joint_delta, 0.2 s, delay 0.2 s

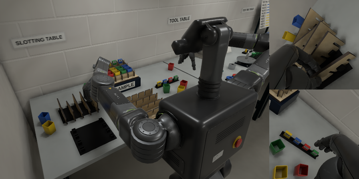R joints 7 112 14 120 95 -61 38, 425 -365 204, 0 0 -100, 100 0 0, 96, tips 15 -12 123, 21 106 124, 4 106 125, -13 107 122, -28 104 102. L joints 98 3 -101 31 71 -111 109, 621 201 49, -20 0 -98, 0 -100 0, 3, tips 15 -37 125, 24 -55 126, 6 -56 125, -10 -40 66, -21 -39 60. Torso joints 230. Base. Camera -223 430 634, 72 -45 -53, -54 -84 -1

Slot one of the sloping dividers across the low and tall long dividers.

R501499499500500499500500 L529500510498498474482497t503474489i497511495m499512494r500500495l501499495 B500500500
